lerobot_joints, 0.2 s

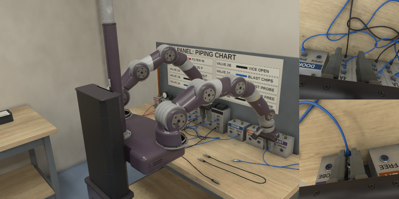R joints 13 63 16 58 9 27 -21, 628 -304 49, 29 1 -96, 0 100 1, 12. L joints -18 47 9 84 -8 31 25, 551 41 136, 19 1 -98, 0 100 1, 32. Torso joints 796. Base. Camera -620 -929 802, 58 74 -34, 77 -63 -6
{"right_j1.pos": 13.1, "right_j2.pos": 63.2, "right_j3.pos": 15.6, "right_j4.pos": 58.1, "right_j5.pos": 9.4, "right_j6.pos": 26.9, "right_j7.pos": -20.6, "right_grip.pos": 12, "left_j1.pos": -18.5, "left_j2.pos": 47.1, "left_j3.pos": 8.5, "left_j4.pos": 83.6, "left_j5.pos": -7.8, "left_j6.pos": 30.6, "left_j7.pos": 24.8, "left_grip.pos": 34, "t1.pos": 796.4, "forward.pos": 0.0, "left.pos": 0.0, "turn_left.pos": 0.0}

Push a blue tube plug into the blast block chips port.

{"right_j1.pos": 13.0, "right_j2.pos": 64.0, "right_j3.pos": 15.0, "right_j4.pos": 57.1, "right_j5.pos": 9.1, "right_j6.pos": 27.3, "right_j7.pos": -20.1, "right_grip.pos": 0, "left_j1.pos": -18.4, "left_j2.pos": 47.3, "left_j3.pos": 8.5, "left_j4.pos": 83.3, "left_j5.pos": -7.7, "left_j6.pos": 30.7, "left_j7.pos": 24.7, "left_grip.pos": 34, "t1.pos": 796.4, "forward.pos": 0.0, "left.pos": 0.0, "turn_left.pos": 0.0}
